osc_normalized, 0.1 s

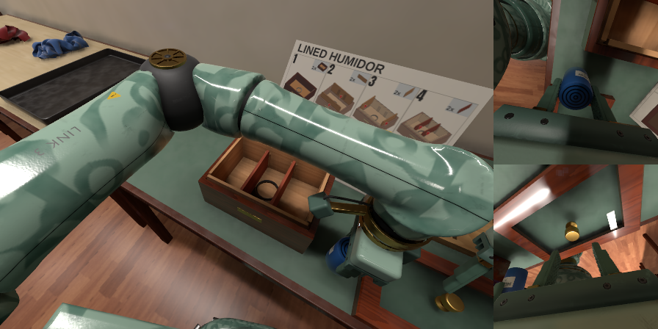R 260 -332 94, -34 23 -91, -58 -82 0, 56. L 296 -143 104, 0 0 -100, 94 -34 0, 49. Base. Camera 165 12 471, 63 11 -77, 17 -99 0

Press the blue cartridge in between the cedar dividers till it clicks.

[0.000, 0.000, 0.000, 0.000, 0.000, 0.000, -0.01, 0.024, 0.032, 0.128, 0.000, 0.000, 0.000, 0.29, 0.000, 0.000, 0.000]
